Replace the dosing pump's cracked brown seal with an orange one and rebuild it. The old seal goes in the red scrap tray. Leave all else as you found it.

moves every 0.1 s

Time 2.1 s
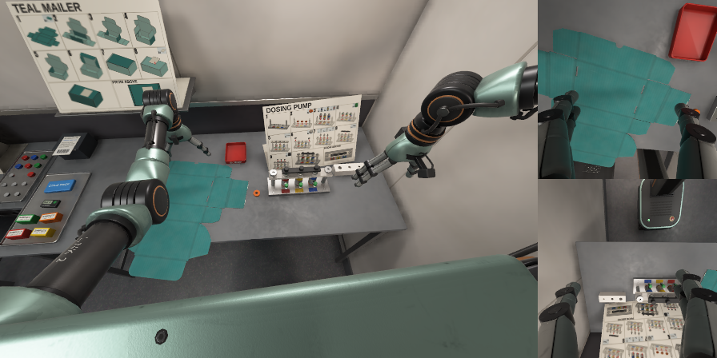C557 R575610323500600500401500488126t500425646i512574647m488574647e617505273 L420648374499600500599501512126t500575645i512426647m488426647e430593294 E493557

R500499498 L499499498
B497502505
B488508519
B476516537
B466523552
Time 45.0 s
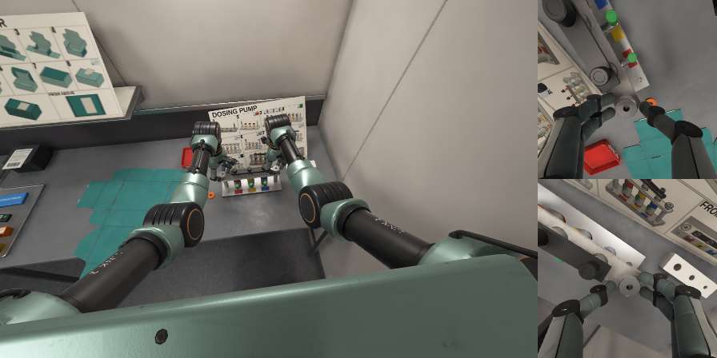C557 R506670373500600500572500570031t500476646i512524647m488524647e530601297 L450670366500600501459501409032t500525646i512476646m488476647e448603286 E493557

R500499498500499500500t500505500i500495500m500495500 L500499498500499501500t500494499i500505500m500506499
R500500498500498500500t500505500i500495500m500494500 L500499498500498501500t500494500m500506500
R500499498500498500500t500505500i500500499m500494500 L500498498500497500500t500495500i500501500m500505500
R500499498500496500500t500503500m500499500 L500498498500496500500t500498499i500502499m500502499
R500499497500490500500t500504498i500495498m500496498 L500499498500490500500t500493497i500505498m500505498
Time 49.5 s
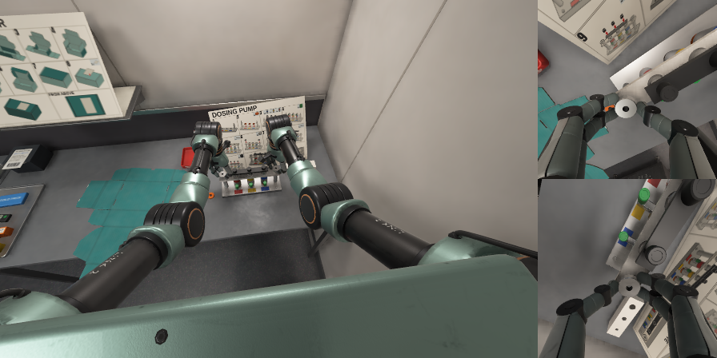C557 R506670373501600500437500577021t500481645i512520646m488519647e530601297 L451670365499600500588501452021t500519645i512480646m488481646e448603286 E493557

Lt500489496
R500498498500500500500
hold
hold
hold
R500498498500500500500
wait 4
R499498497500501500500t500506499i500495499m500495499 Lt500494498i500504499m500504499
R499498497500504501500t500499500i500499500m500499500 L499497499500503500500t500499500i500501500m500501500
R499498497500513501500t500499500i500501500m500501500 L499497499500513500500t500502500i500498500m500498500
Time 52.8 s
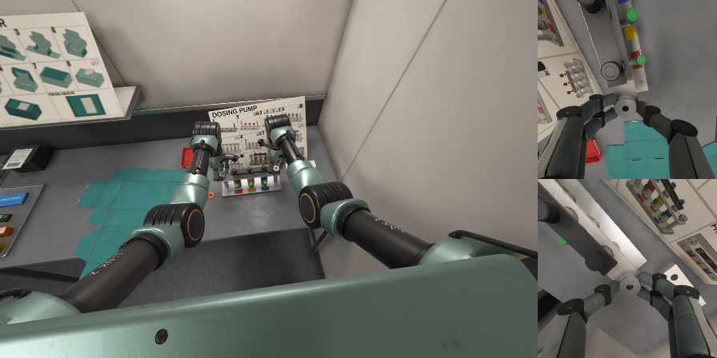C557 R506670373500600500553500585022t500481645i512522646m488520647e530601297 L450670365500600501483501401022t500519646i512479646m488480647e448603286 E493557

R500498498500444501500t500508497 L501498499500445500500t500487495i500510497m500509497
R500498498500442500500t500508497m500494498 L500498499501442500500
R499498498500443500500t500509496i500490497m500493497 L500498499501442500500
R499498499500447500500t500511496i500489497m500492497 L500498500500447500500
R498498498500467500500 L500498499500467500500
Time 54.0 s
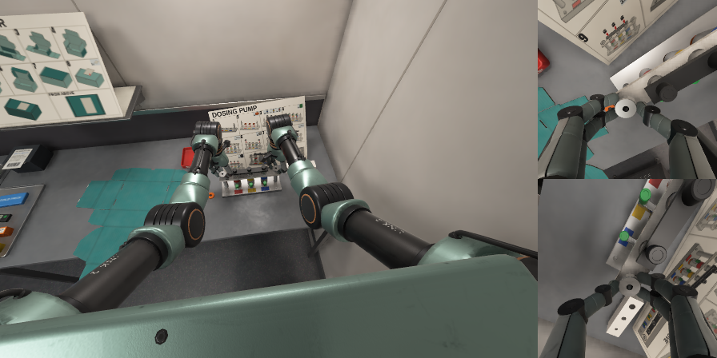C557 R506670373500600500436500577020t500482645i512520647m488519646e530601297 L451670366499600501588501452021t500519646i512481646m488481646e448603286 E493557

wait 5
Rt500510496i500490497m500493498 Lt500488496i500508498
R499498498500501500500t500505498i500495499m500497499 L499498499500501500500t500494498i500504499m500504499
R498498497500504500500t500499500i500501500m500501500 L499498499500504500500t500501500i500499500m500499500
R498498497500513500500t500498500i500502500m500502500 L499498499500513500500t500502500i500498500m500498500
R498499496500525500500t500497500i500503500m500503500 L499498499500525500500t500502500i500497500m500497500
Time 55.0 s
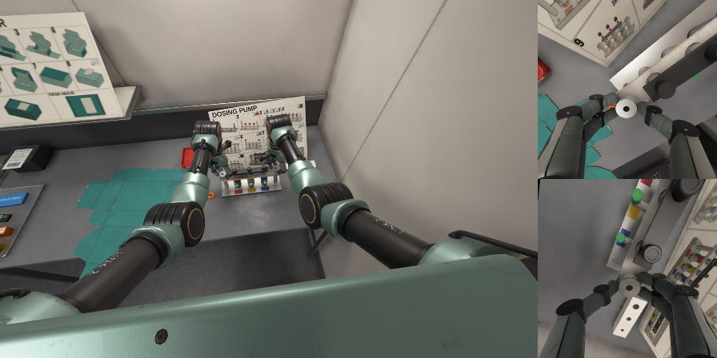C557 R506670373500600500448500585025t500480645i512522647m488522646e530601297 L451670366499600501580501440026t500522646i512479647m488479647e448603286 E493557

R499499497500539500500t500497500i500504500m500503500 L500499498500539500500t500503500i500496500m500496500
R500499498500549500500i500502500 L500499497500550500500i500498500m500497500
R500499498500554500500 L500499497500554500500
R499498499501555500500 L500499498500554500500t500502500
R499498499501555500500 L499499498500554500500
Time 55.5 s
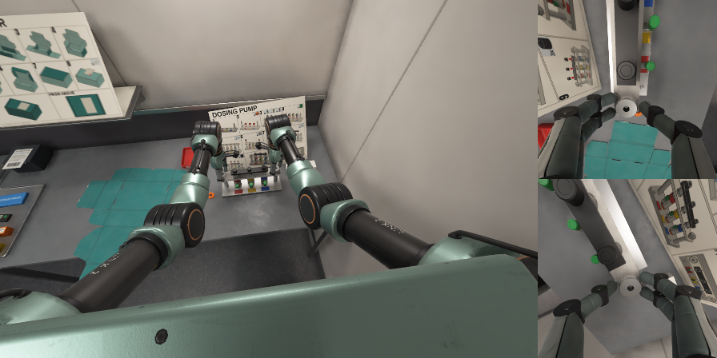C557 R505670373500600500540500592030t500477645i512524647m488524646e530601297 L450670366500600501498501400032t500525646i512476647m488476647e448603286 E493557

R500499499500551500500t500498500m500499500 L499499498500551500500i500499500
R500499499500532500500 L499500498500533500500
Rt500498500
R501498498500502500500
Rm500501501
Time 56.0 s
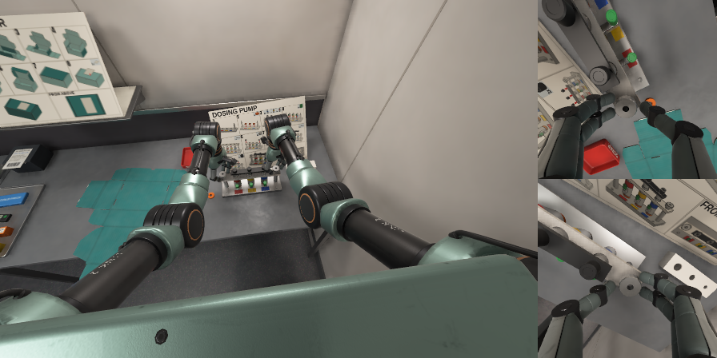C557 R506670373500600500572500570031t500475646i512524647m488523646e530601297 L450670365500600501460501408033t500526646i512476647m488476647e448603286 E493557

hold
Rt500504500i500496500m500497500 Lt500495499i500503500m500503500
R500499499500499500500t500505500i500494500m500494500 L500498498t500494499i500505500m500505500
R500499499500498500500t500505500 L500498498500499500500t500494500i500505500
R500498498501497500500t500505500i500500499m500495500 L501498498500498500500t500495500i500505500m500505500
R500498497501497500500t500505500m500500499 L500499499500496500500t500499500i500501500m500501500
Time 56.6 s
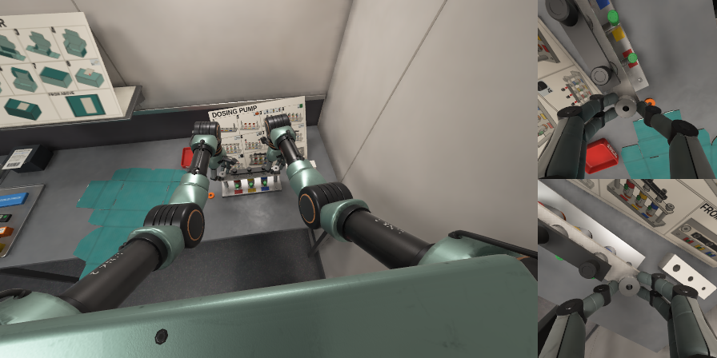C557 R506670373500600500569500572023t500480646i512522647m488520647e530601297 L450670365500600501462501407023t500520646i512480647m488480647e448603285 E493557

R500499497500491500500t500503499i500495499m500497499 L500499499500490500500t500496498i500503499m500503499
R501499498500482500500t500507497i500490498m500493498 L500499498500482500500t500491497i500506498m500506498
R501499499500467500500t500508496i500487497m500489497 L500499499500467500500t500488495i500509497m500509497
R501499499500453500500t500509496i500489497 L500498499500453500500
R500499498499445500500t500510496 L500498499500446500500t500488496i500509497m500509497
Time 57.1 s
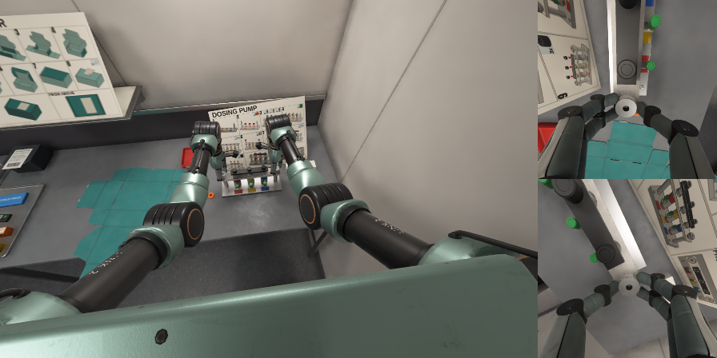C557 R506670373500600500518500598021t500481645i512520647m488518647e530601297 L450670365500600500520500402021t500519645i512481646m488482646e448603286 E493557

R500499498499443500500 L500498499501443500500
R500498498500442500500t500511496i500490497 L500498500501442501500
R500498498500445500500m500491497 L500498500500446500500
R499498498500464500500 L500498499500464500500
R499498498500486500500 L500498499501486500500
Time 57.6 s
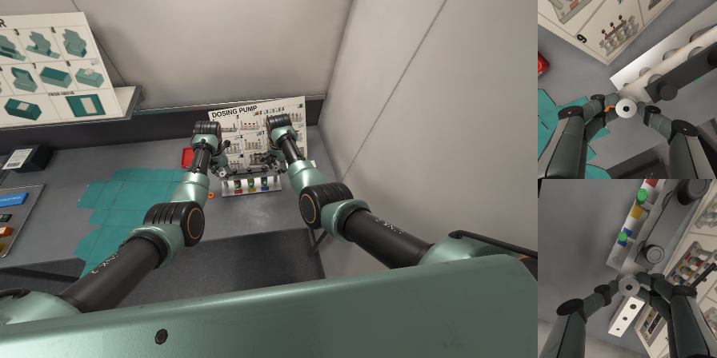C557 R506670373500600500437500578021t500481645i512520647m488518647e530601297 L451670366499600500587501452021t500519645i512481646m488482646e448602286 E493557

hold
L499498499500500500500
hold
hold
R499498497500502500500t500509497i500492498m500493498 L499498499501501500500t500490496i500506498m500506498
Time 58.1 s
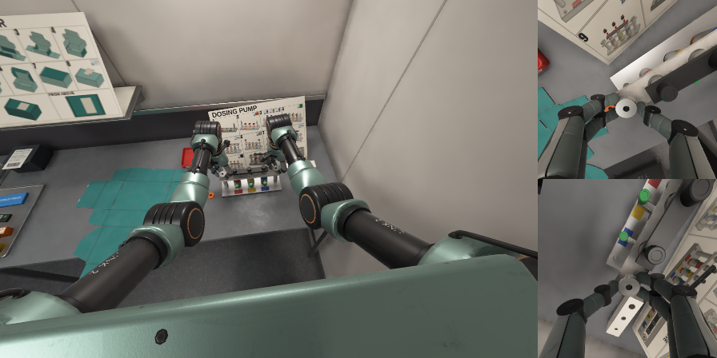C557 R506670373500600500436500577021t500481645i512520647m488518647e530601297 L451670366499600500588501452021t500519645i512481646m488482646e448602286 E493557

R499498497500504500500t500504499i500497499m500497499 L499498499501504500500t500496499i500502500m500502500
R499498497499513500500t500499500i500501500m500501500 L499498498500514500500t500501500i500499500m500499500
R499498497499525500500t500498500i500502500m500502500 L499498498500525500500t500502500i500498500m500498500
R499499498500539500500t500497500i500503500m500502500 L499499498500538500500t500503500i500497500m500497500
R499499498501551500500t500496500i500504500m500502500 L499499497500550500500t500503500i500496500m500496500
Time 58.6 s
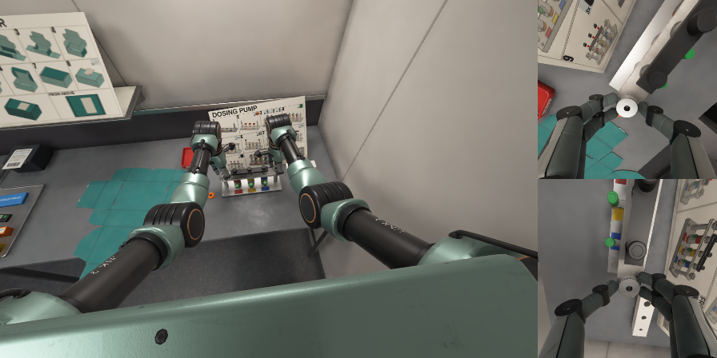C557 R506670373500600500478500598027t500478645i512522647m488522647e530601297 L450670366500600501557501418027t500523646i512479647m488479646e448603286 E493557

R500498498501555500500i500503500 L499499497500555500500i500498500
R500498498500556500500 L499499498500557500500i500498500
R499499498500555500500 L500499499500555500500
R499499499500551500500 L500498499500551500500m500499500
R499499499500532500500m500501500 L500498498500532500500t500501500
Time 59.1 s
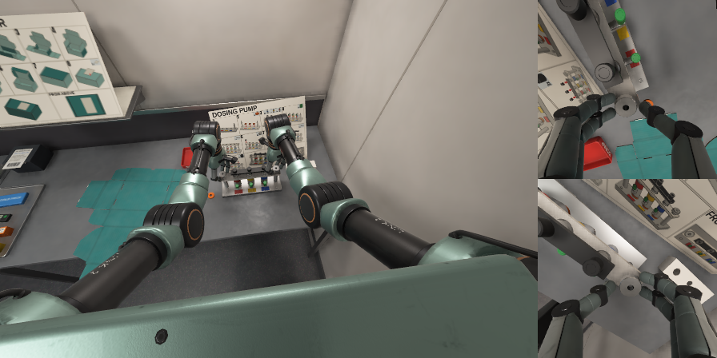C557 R505670373500600500569500573031t500476645i512525647m488523647e530601297 L450670365500600501463501407031t500525646i512476647m488477647e448603286 E493557

hold
hold
R501498498501500500500t500499500
hold
hold
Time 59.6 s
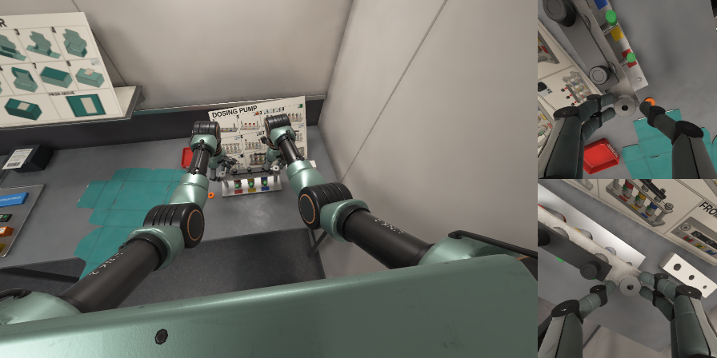C557 R506670373500600500572500570032t500475645i512525647m488524647e530601297 L450670365500600501460501408032t500525646i512476647m488476647e448603286 E493557

R500499498500499500500t500504500i500495500m500495500 Lt500495500i500504500m500504500
R501499498500498500500t500505500m500494500 L500499499500498500500t500494500i500505500m500505500
R501499498500498500500t500505500i500494500m500494500 Lt500494500i500505500m500505500
R500500498500496500500t500505500i500500499m500499499 L500499498500496501500t500494500i500500499m500505500
R500499498500490500500t500502500 L500499498500490501500t500497499i500502499m500502499
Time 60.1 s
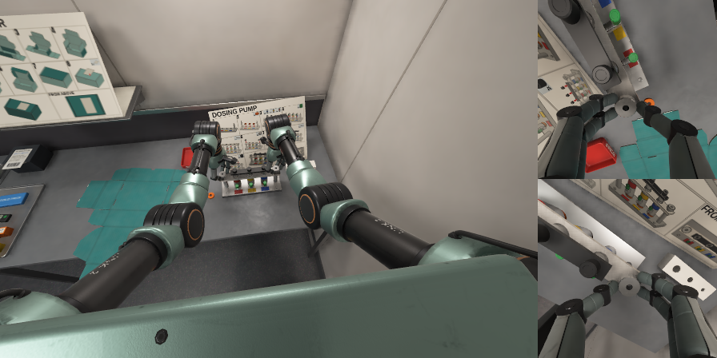C557 R506670373500600500567500574024t500480646i512522647m488520647e530601297 L450670365500600501465500406024t500520646i512479647m488480647e448603286 E493557

R500499498500481500500t500504498i500495498m500495498 L500499498500481500500t500493497i500506498m500505498
R500499498500465500500t500507497i500490498m500491498 L500499499501465500500t500492496i500508498m500507497
R500498499500451500500i500489498m500491498 L500499499501451500500m500507498
R499498498500445500500t500508498m500491498 L500498499500445500500t500492497
R499498498500442500500t500509496i500490497m500491497 L500498499500443499500t500491497
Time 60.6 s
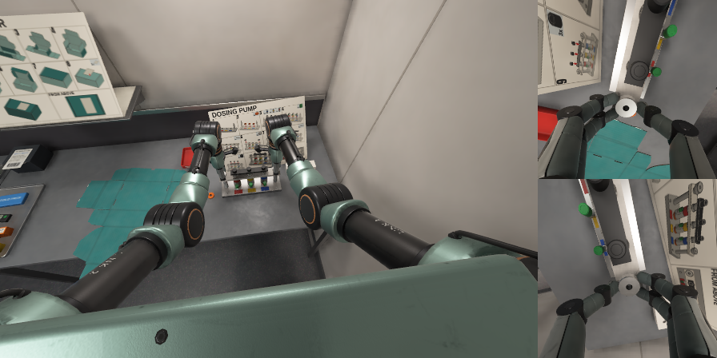C557 R506670373500600500506500600021t500481645i512521647m488518647e530601297 L450670365499600500533501405022t500520645i512480646m488481646e448603286 E493557

R498498497499442500500t500511496i500490497m500490497 L500498499501442500500t500490497i500508498
R498498497499446500500 L500498499501446500500t500489496m500507498
R498498497500466500500t500510496 L500498499501467500500t500487496i500509498
L499498499500488500500
Lm500507498
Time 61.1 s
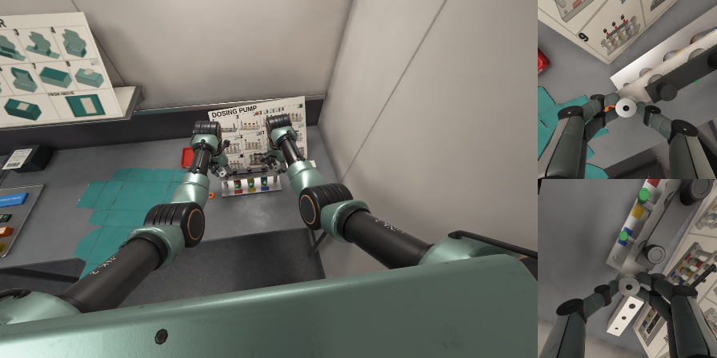C557 R506670373501600501437500577021t500481645i512520647m488518647e530601297 L450670365499600500588501452021t500519646i512481647m488482646e448603286 E493557

R498498496499500501500 L499498499i500509497
hold
hold
R500498498500500500500
hold
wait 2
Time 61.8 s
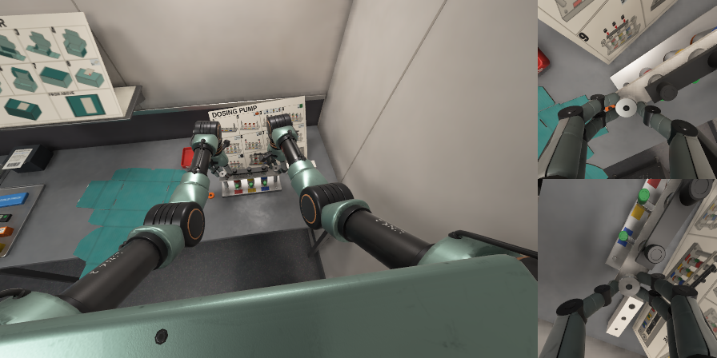C557 R506670374500600500436500577021t500481645i512520647m488518647e530601297 L451670365499600500588501452021t500519646i512481646m488482646e448603286 E493557

R500499498
hold
R500498498
hold
Rm500492497 Lt500488496i500508498
R499499497t500505499i500495499m500496499 L499498499501501500500t500494498i500504499m500503499
R498499496500502500500t500499500i500501500m500501500 L499499499501502500500t500501500i500499500m500499500
R498499496500509500500t500498500i500502500m500502500 L500499498500509500500t500502500i500498500m500498500
R498499496499519500500t500497500i500503500m500502500 L500499498500520500500t500502500i500497500m500497500
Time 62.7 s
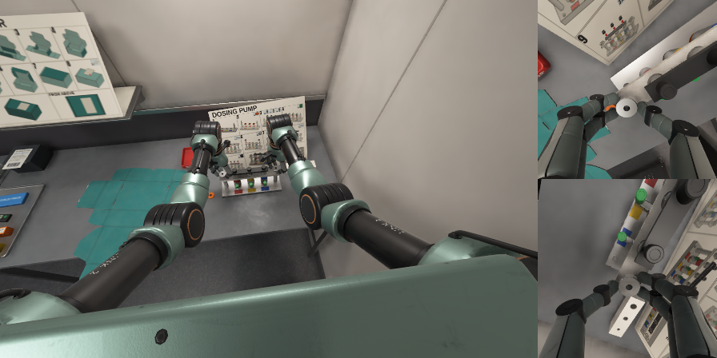C557 R506670373500600500441500581024t500480645i512522647m488520647e530601297 L450670366499600501585501447025t500522646i512479647m488481646e448603286 E493557

R498499497499533500500t500497500i500504500m500503500 L500499497500533500500t500503500i500496500m500496500
R498499498500546500500i500503500 L499499497500546500500t500503500i500497500
R499498498501554500500i500501500 L499498497500554500500
R500498498501557500500 L499498498500557500500
R500498498500557500500 L500499498500557500500m500499500
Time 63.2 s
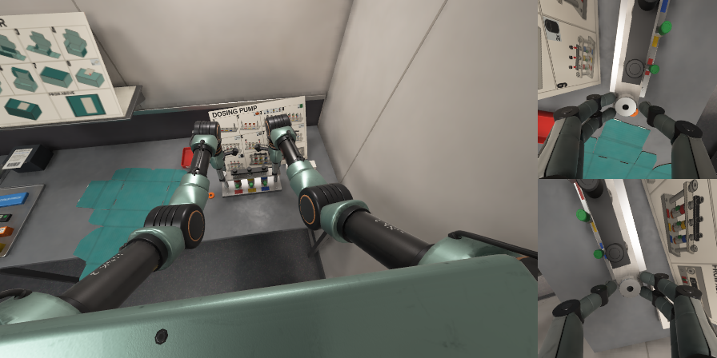C557 R506670373500600500523500597030t500477645i512525647m488523647e530601297 L450670365500600501515501401031t500525646i512476647m488477646e448603285 E493557

R500498499500554500500 L500500499500554500500
R500498499500541500500 L500500499500540501500
R500499499500517500500t500499500m500501500 L500499499500517501500
hold
Rt500499500
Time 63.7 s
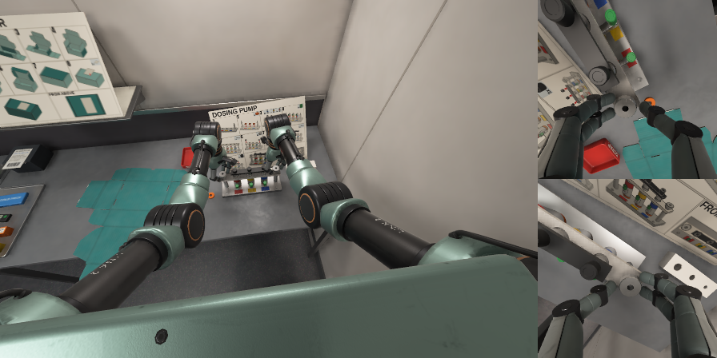C557 R505670373500600500572500570031t500476645i512525647m488524647e530601297 L450670365500600501459501409032t500525646i512476647m488476646e448603286 E493557

Rt500501500i500498499m500498499 L500498498t500498500i500501500m500501500
Rt500505500i500494499m500494499 L500498498500499500500t500494500i500505500m500505500
R500499498500498500500i500495500 L500499499500498500500
Rt500505500i500496500m500495500 L500499499500498500500t500494500i500505500m500505500
R500499498500498500500t500505500i500501500m500501500 L500499499500498500500t500499500i500500499m500505500
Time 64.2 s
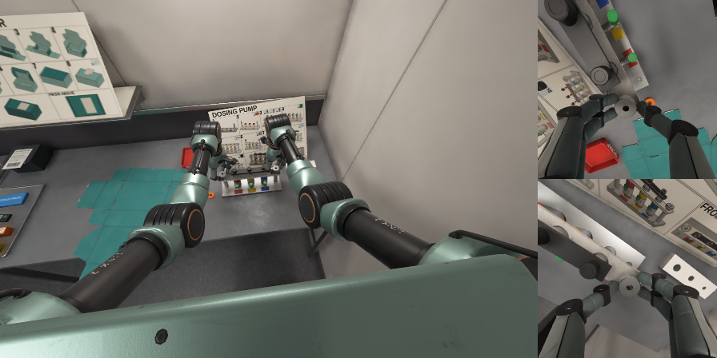C557 R506670373500600500570500571024t500480645i512522647m488521647e530601297 L450670365500600501461501408024t500521646i512479647m488479647e448603286 E493557

R500499498500492500500t500501500i500499500m500499500 L500499498500493500500t500496498i500503499m500502499
R500499498500485500500t500505498i500495498m500495498 L500499498500485500500t500491496i500506498m500504498
R501499498500472500500t500508496i500490497m500491497 L500499498500471500500t500487495i500510497m500508497
R501499498500456500500t500511496i500489497m500490497 L501498498501456500500t500487495i500510497m500509497
R501499498500447500500t500510496 L501498498501447500500t500488496
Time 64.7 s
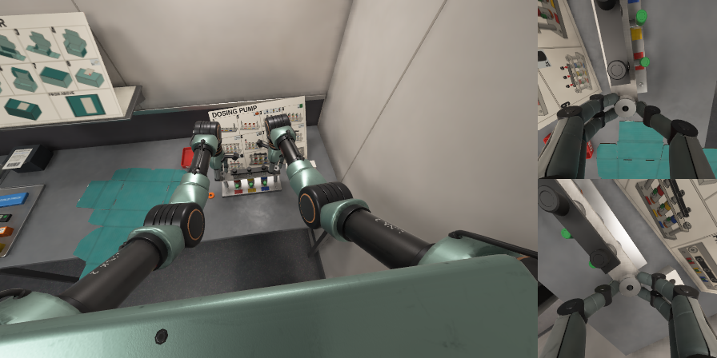C557 R506670373500600500534500594021t500482645i512521646m488520646e530601297 L450670365499600501504501400021t500519645i512480646m488481646e448603285 E493557

R500498498500443500500 L501498498500443500500
R500498498500442500500 L501498499500442500500
R499499498500442501500 L500498499501443500500
R499499497500458501500 L500498499501458500500
R498498497500480500500 L499498499501480500500
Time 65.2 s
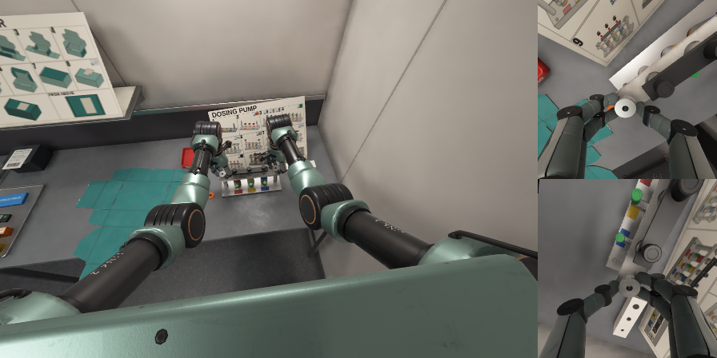C557 R506670373500600500440500580020t500482645i512520646m488519646e530601297 L451670365499600500586501449021t500518645i512480646m488481646e448603286 E493557

hold
hold
R500498498500500500500
hold
hold
L499498498500500500500
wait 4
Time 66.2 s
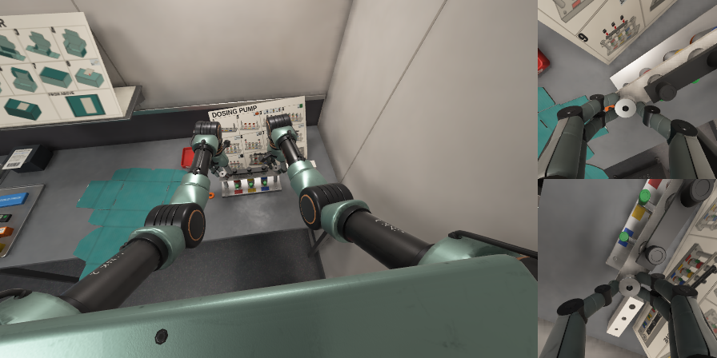C557 R506670373500600500436500577021t500482645i512520646m488519646e530601297 L451670365499600501588501452021t500519645i512480646m488481646e449603285 E493557

R499498498500501500500i500492498m500492498 L499498499500501500500t500489496i500508498m500507498
R498498497500504500500t500504499i500496499m500496499 L499498499500504500500t500495498i500504499m500503499
R498498497500513500500t500499500i500501500m500501500 L499498499500513500500t500501500i500499500m500499500
R498499496500525500500t500498500i500502500m500502500 L499498499500524500500t500502500i500498500m500498500
R498499497500539500500t500497500i500503500m500503500 L499498498500539500500t500502500i500497500m500497500
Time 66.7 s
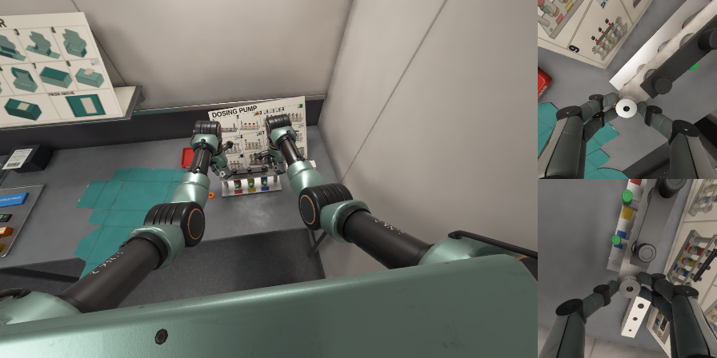C557 R505670373500600500454500589024t500480645i512521647m488522647e530601297 L451670366499600501576501435025t500521646i512479647m488480646e448603286 E493557

R499499498500549500500t500497500i500504500m500502500 L499499498500550500500t500503500i500496500m500496500
R500499499500555500500i500502500 L499499498500555500500i500498500m500498500
R500499499500557500500m500500499 L500498498500556500500
R500498499500555500500 L500499497499555500500t500501500m500499500
R500498499501550500500 L500499498499551500500
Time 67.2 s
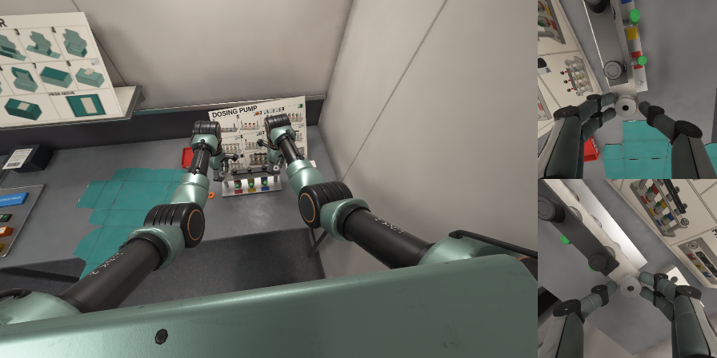C557 R505670373500600500557500582029t500477645i512524647m488524646e530601297 L450670365500600500477500403031t500524646i512476647m488477646e448603286 E493557

R500499499501531500500 L500499498500531500500
R500499498500511500500t500499500
Rt500498500m500500501 L500499498
L500498499500500500500
hold
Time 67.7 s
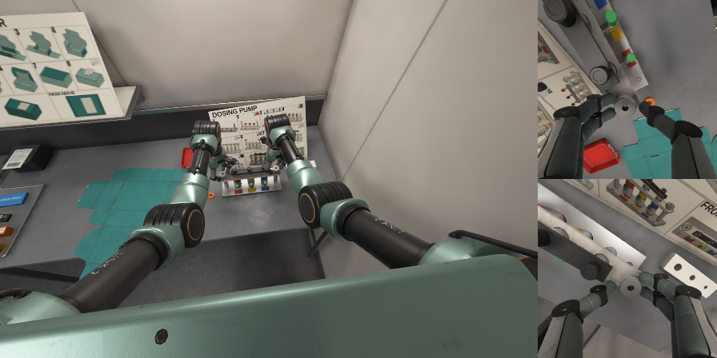C557 R505670373500600500571500570031t500475645i512524647m488524647e530601297 L450670365500600500460500408031t500525646i512476647m488476646e448603286 E493557

Rt500504500i500496500m500496500 Lt500495499i500504500m500504500
R501499499500499500500t500505500i500495500m500494500 L500499498500499500500t500494499i500505500
R501499499500498500500t500505500i500495500 L500499498500498500500t500494500i500505500m500504500
R501499498500498500500t500505500i500501500m500499500 L500499499500498500500t500495500i500501500m500505500
R500499498500496500500t500501500i500499500m500498500 L499499498500496500500t500499499i500502499m500501499
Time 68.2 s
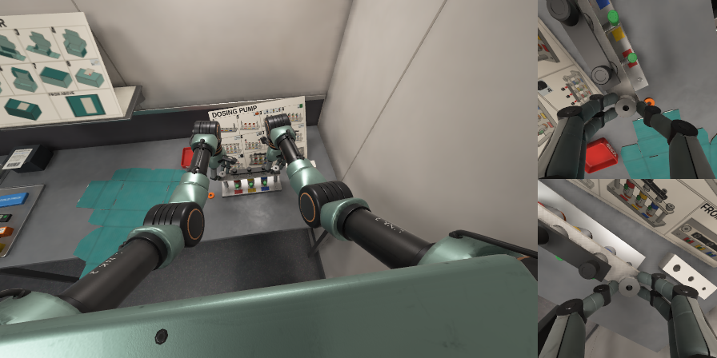C557 R506670373500600500570500572024t500480646i512522647m488521647e530600298 L450670365500600500462500407023t500520646i512479647m488480647e448603286 E493557

R500499498500490500500t500505498i500495498m500495498 L500500498501490500500t500494497i500505498m500504498
R501499498500481500500t500509496i500490497m500491497 L500500498501481500500t500490496i500509497m500507497
R501499497500465500500t500508497i500491497m500492497 L500499498500465500500t500491497
R500498497500451500500i500492498m500493498 L500499499500451500500
R500498497500446501500 L500499499500446500500t500491497m500507498
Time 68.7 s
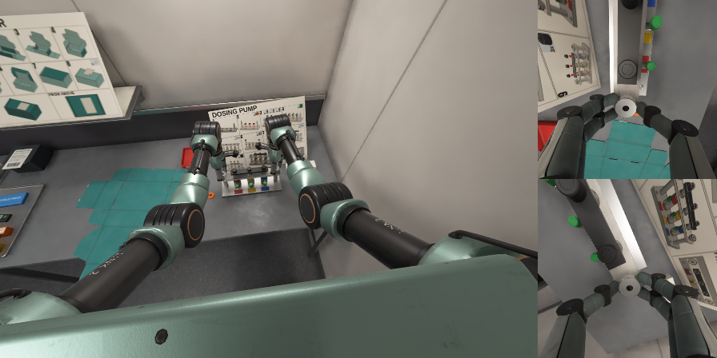C557 R506670373500600500525500597022t500481645i512521646m488519646e530601297 L450670365500600501512501401021t500519645i512480646m488481646e448603286 E493557

R500498497500446501500t500509497i500491498m500492498 L500499499501446500500t500490496m500507498
R500498498500445500500t500510496i500490497m500491497 L500499499501444500500i500508498
R499498498500446500500m500490497 L499499499500446500500t500489496
R499498498500464500500i500490497 L499499499500465500500
L499499499500486500500
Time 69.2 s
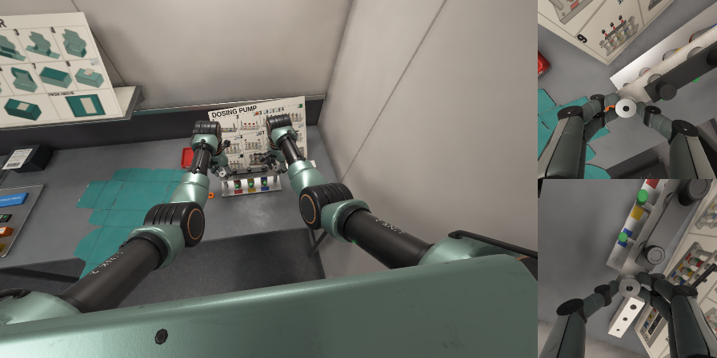C557 R506670373500600500437500578021t500482645i512520647m488520647e530601297 L450670365499600500588501452021t500519645i512481646m488481646e448603286 E493557

hold
R498498497500500500500
hold
Rt500508497i500492497m500492497 Lt500491497i500506498m500505499
R498498497500501500500t500503499i500497499m500497499 L499499498501501500500t500497499i500502500m500502500
R498498497500503500500t500499500i500501500m500501500 L499499498501503500500t500501500i500499500m500499500
R498498497500512500500t500498500i500502500m500502500 L499499498500512500500t500502500i500498500m500498500
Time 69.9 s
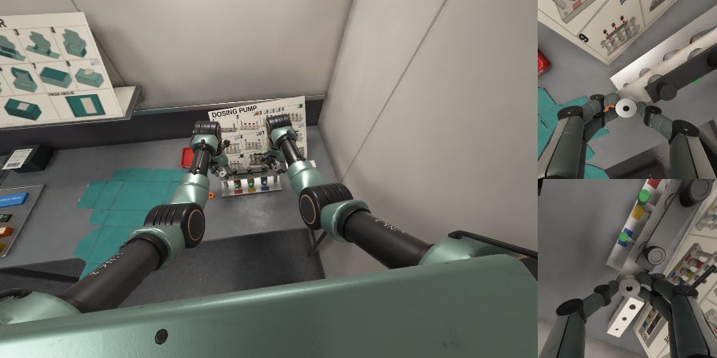C557 R506670373500600500438500578023t500481645i512521647m488520647e530601297 L450670365499600501587501451023t500520645i512480646m488481646e448603285 E493557

R498498497500524500500t500497500i500503500m500503500 L499499498500524500500t500503500i500497500m500497500
R499499498500538500500t500497500i500504500m500503500 L499498498500538500500m500497500
R500499498500549500500i500502500 L500498498500549500500i500498500m500499500
R500498499500556500500 L500499498500555500500t500501500
R500498499500556500500 L500499498500556500500t500501500i500499500m500499500
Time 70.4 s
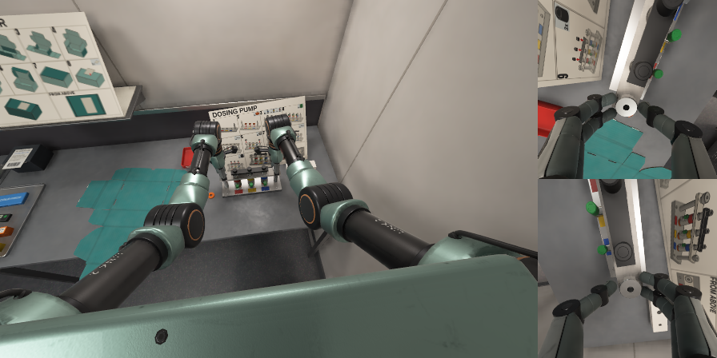C557 R506670373500600500508500600030t500477645i512524647m488524647e530601297 L450670365500600501530501405029t500523645i512477646m488478646e449603286 E493557

R500499499501555500500t500499500 L499499498500555500500t500501500i500499500
R499499499501551500500t500498500 L499499498500551500500t500501500m500498500
R499499498500533500500 L499499499500533500500t500501500i500499500
R500498498500512500500 L500499499500512500500
hold
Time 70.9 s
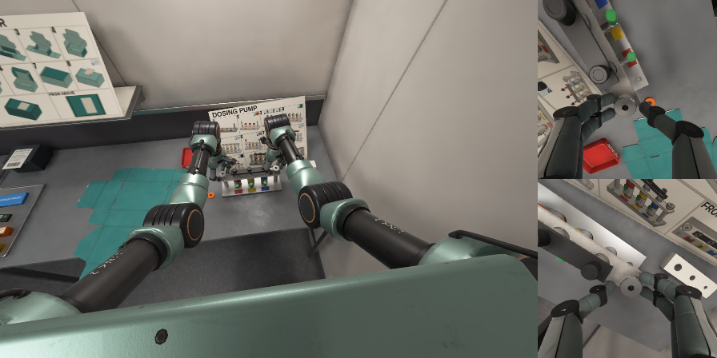C557 R505670373500600500571500570032t500475645i512524647m488524647e530601297 L450670365500600501460501408031t500525645i512476646m488476646e448603286 E493557

hold
R501499499500499500500t500503500i500497500m500496500 L500498498500499501500t500497500i500503500m500502500
R500499499500498500500t500504500i500495500m500494500 L500498498500498500500t500496500i500505500m500504500
R500498499500497500500t500504500i500495500 L500499498500497500500t500496500
R500498498500496501500t500504501i500499500m500499500 L500499498500496500500t500496500i500501500m500504501
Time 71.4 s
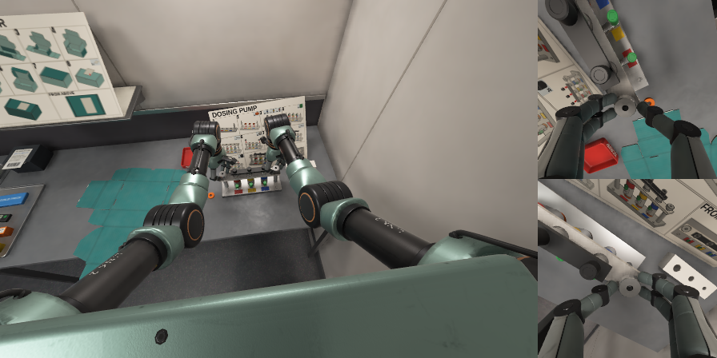C557 R505670373500600500570500571026t500479645i512522647m488521647e530600298 L450670365500600501462501408026t500521645i512478647m488479646e448603286 E493557

R500498498500490501500t500504500m500500499 L500499498500490500500t500496501i500499500m500504501
R500499498500481500500t500505500 L500499498500481500500t500499500i500501500m500499500
R500499498501465500500t500502499i500496499m500495499 L500499498500466500500t500496498i500506498m500503498
R501498498501451500500t500506498i500492498m500490498 L501498498500452500500t500493496i500509497m500506497
R502499498500445500500t500510496i500489497m500487497 L501498499501444500500t500493497
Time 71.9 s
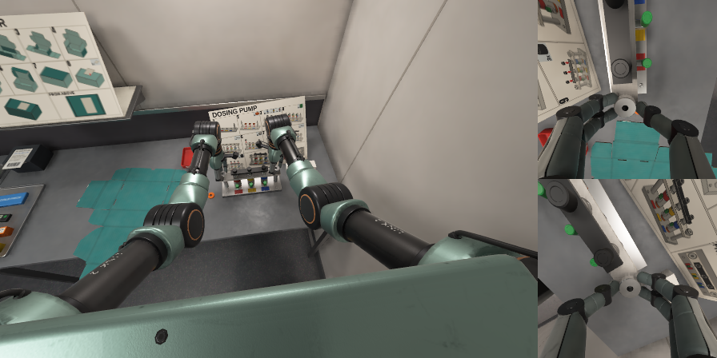C557 R505670373500600500526500597022t500481646i512521647m488521647e530601297 L450670365500600500511500401022t500519645i512479646m488480646e448603286 E493557

R501499498500443500500t500511495i500491497 L501498499501442500500t500494498i500507498
R501498498500444500500t500512495i500491497 L501497499500444500500t500493498
R501498498500446499500i500492498 L500497499500447500500t500491497i500508498m500506498
R501498498500466500500m500489497 L500497499501466500500t500490496
R500498498500486500500 L500498499501486500500t500489496i500509497m500507498
